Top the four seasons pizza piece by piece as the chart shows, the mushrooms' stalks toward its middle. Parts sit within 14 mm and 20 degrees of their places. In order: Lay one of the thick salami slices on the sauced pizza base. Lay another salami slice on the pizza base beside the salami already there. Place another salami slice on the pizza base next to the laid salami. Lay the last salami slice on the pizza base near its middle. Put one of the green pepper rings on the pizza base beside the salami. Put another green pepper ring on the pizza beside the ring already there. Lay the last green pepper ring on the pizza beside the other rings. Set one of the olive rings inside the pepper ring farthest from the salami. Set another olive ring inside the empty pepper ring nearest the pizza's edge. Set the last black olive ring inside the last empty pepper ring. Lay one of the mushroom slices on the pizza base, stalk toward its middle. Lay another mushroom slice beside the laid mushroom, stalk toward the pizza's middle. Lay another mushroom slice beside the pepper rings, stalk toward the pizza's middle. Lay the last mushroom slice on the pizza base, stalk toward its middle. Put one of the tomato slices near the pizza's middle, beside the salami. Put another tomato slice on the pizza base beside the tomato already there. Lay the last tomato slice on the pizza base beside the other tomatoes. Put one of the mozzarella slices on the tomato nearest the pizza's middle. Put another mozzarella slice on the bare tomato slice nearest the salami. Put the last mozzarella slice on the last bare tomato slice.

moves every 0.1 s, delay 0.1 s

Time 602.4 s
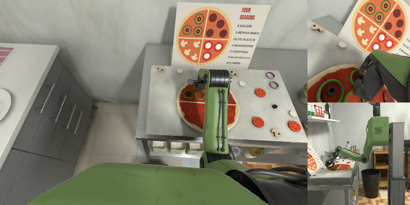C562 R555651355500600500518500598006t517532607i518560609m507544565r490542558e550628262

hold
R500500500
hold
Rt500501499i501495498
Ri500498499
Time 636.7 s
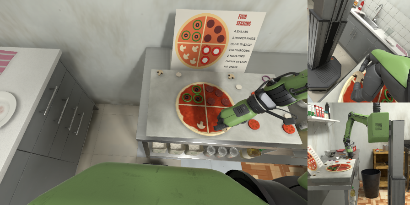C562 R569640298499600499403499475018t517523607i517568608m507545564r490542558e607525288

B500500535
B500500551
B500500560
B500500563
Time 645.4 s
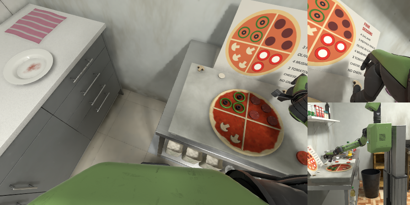C562 R638629334524590536568458559028t516517607i516577608m506544574r490540566e619584229

R509503500501518506500
R509503500501518506500
R508503501501517507500
R507503502500517507500
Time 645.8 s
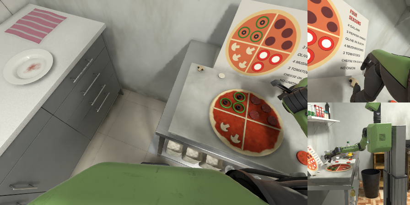C562 R642631334525591532585464537028t516517607i516577608m506544574r490540566e612596235

R507503503499517508500
R506504503499516508500
R505505503497516509500
R504507503495515509500
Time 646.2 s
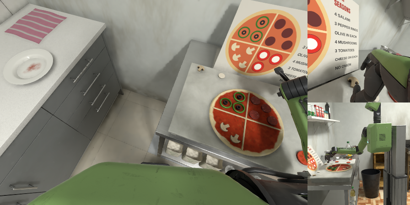C562 R644633335521594526595474517028t516517607i516577608m506544574r490540566e607601243

R504511503493513510500
R505513503492511510500
R504512503491508509500
R503510501492505507500
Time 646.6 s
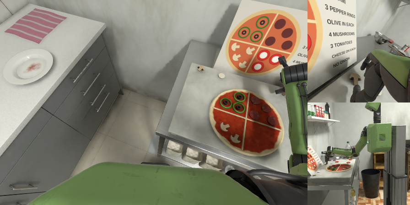C562 R646638337510599511600491497028t516517607i516577608m506544574r490540566e601604260

R502508499493503505500
R501506499495501504500
R501504500496500503500
R501503500497500502500
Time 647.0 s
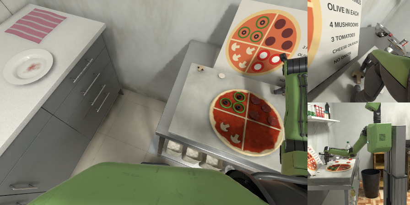C562 R646642336502600502600498494028t516517607i516577608m506544574r490540566e599604265

R500502500
hold
hold
R500499499500501500500
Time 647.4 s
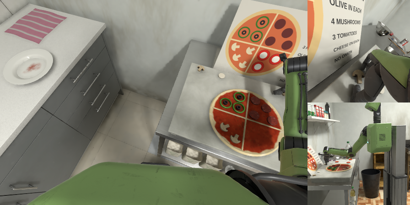C562 R646643336500600500600500494028t516517607i516577608m506544574r490540566e599603267

R500499498500502500500t501504500i501496500
R500500498500502500500t501505500i501495500
Ri501495500
Rt500503500i500495500
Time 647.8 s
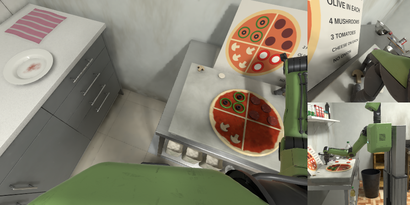C562 R646642336500600500600500492024t516520607i517574608m506544574r490540566e599603267

Rt500502500i500495500
Ri500495500
Rt500498499i500499499
Rt500501499i500497498m501500497r500500498
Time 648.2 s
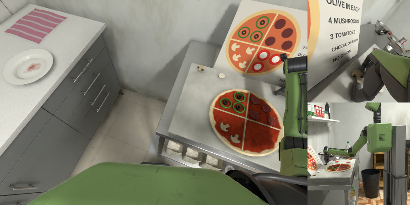C562 R646643336500600500600500492019t517522607i517569608m506544574r490540566e599603267

Rr500500497
Rt500504499i500496499m500500497
Rt500504499m500500497r500500497
Rm500500497r500500497
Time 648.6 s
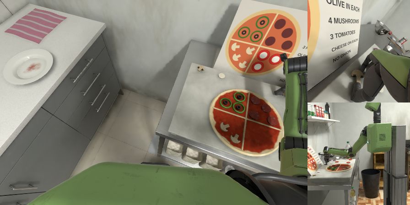C562 R646643336500600500600500492019t517522606i517568607m506544572r490540563e599603267

Ri501495499m500500497
R500499500501499499500m500500497r500500497
R500496500503496497500m500500497r500501498
R500494499505493494500
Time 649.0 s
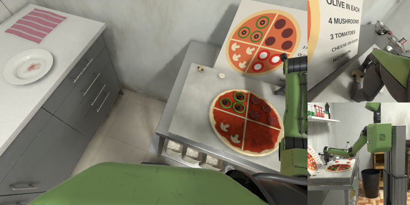C562 R646642336501600500600499492018t517523607i517569608m506544568r490540560e599603266

R499492499506489491500m500501498r500501499
R498490499506487491500
R497490499506486491500r500501499
R496492499506485491500
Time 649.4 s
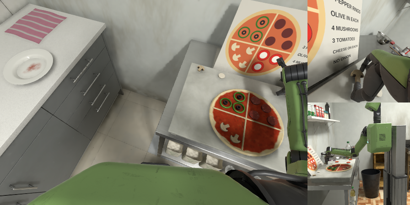C562 R646638336514598510598485509018t517523607i517569608m506545565r490541558e603604253

R495492498505485491500
R496492498504485492500
R496493498503484492500
R496494499502484492500
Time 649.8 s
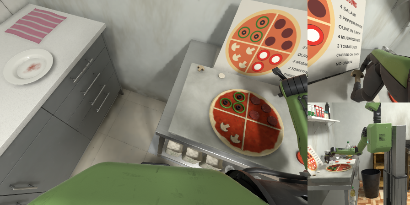C562 R645634335524595521591471530018t517523607i517569608m506545565r490542558e609600241

R496495499501484493500
R496496499500483493500
R495496499500483493500
R495496500499483494500
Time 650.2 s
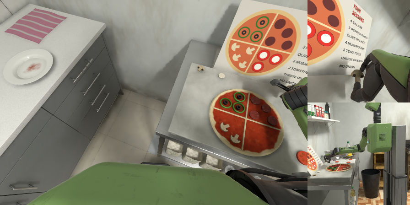C562 R644632335528591529576460551018t517523607i517569608m506545565r490542558e615591232

R495497501498483495500
R494497501498483495500
R493497501498483496500
R492497502497483496500
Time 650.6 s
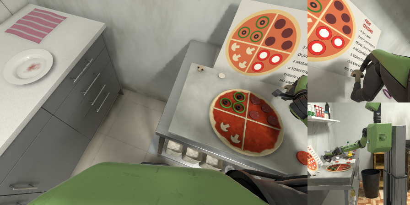C562 R642630336528590534559456568018t517523607i517569608m506545565r490542558e619583229

R492497502497482496500
R491497503497482497500
R489497503497483497500
R487497503497483497500
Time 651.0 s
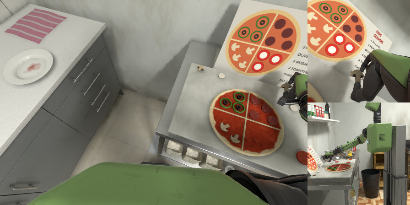C562 R637629337523590537533457584018t517523607i517569608m506545565r490542558e624569230

R487496502496482498500
R487497501496482499500
R487498500496482499500
R486499500496483499500
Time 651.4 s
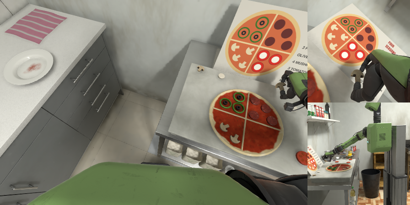C562 R631628338516591537507461592018t517523607i517569608m506545565r490542558e627558233

R486499499495483500500
R485499498495483500500
R483498497495482500500
R483498495494482501500
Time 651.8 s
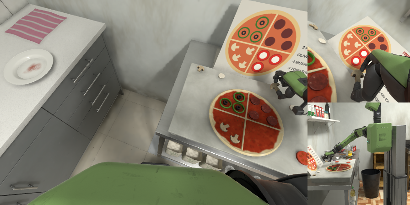C562 R625628337508593535486467593018t517523607i517569608m506545565r490542558e627551237

R483499493494483501500
R482499492494483502500
R482499491494483502500
R482500489494483502500
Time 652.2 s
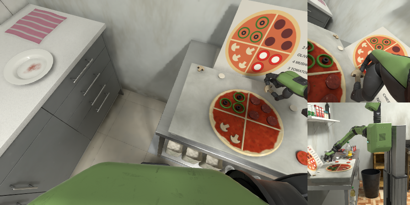C562 R616628334497596526458475587018t517523607i517569608m506545565r490542558e627542245

R481500487494483502500
R481499486493483503500
R482499485493483503500
R483499485493483503500
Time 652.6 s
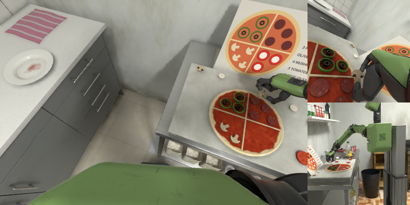C562 R608628328489598517440480578018t517523607i517569608m506545565r490542558e626538250

R482499483493483503500
R481500482494483503500
R482500482494483503500
R483500482495483502500
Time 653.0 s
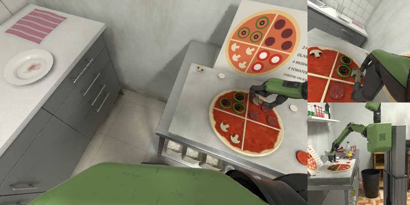C562 R599628319482598502421484559018t517523607i517569608m506545565r490542558e624532259

R482501482496483502500
R480503483496484501500
R480503485497485500500
R482504487499485500500
